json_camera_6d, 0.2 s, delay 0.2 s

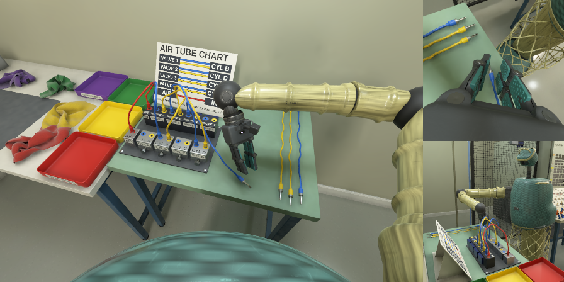R 114 79 636, 28 93 25, -89 35 -30, 24. Camera 1449, 0 -65 -76
{"arm": {"position": [0.114, 0.079, 0.636], "rotation": [0.370, 0.139, -0.918, -0.885, 0.352, -0.304], "gripper": 0.024}}

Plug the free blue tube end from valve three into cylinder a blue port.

{"arm": {"position": [0.112, 0.092, 0.646], "rotation": [0.432, 0.050, -0.901, -0.826, 0.423, -0.372], "gripper": 0.024}}
